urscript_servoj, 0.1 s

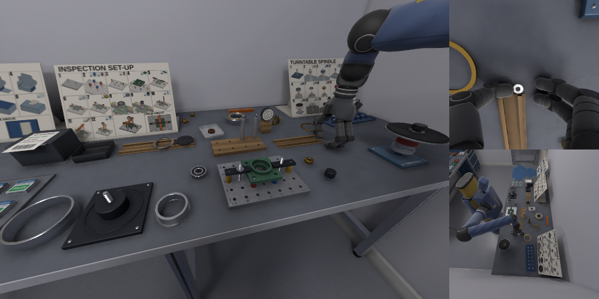R joints 153 52 -142 114 -79 32 -46, 635 -437 2, -1 0 -100, -100 -7 1, 35, tips 0 -30 158, 15 28 160, -15 28 160. Torso joints 283. Base. Head -3 34. Camera 142 -10 318, 83 -4 -56, -5 -100 0
servoj([2.6633, 0.9008, -2.4808, 1.9878, -1.3870, 0.5603, -0.8045])
rq_move(196)
set_thumb([0.000, -0.030, 0.158])
set_index([0.015, 0.028, 0.160])
set_middle([-0.015, 0.028, 0.160])
set_torso([0.283])
set_base([0.000, 0.000, 0.0000])
set_head([-0.0527, 0.5943])

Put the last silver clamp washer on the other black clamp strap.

servoj([2.6646, 0.9027, -2.4810, 1.9904, -1.3883, 0.5598, -0.8039])
rq_move(207)
set_thumb([0.000, -0.027, 0.158])
set_index([0.015, 0.025, 0.160])
set_middle([-0.015, 0.025, 0.160])
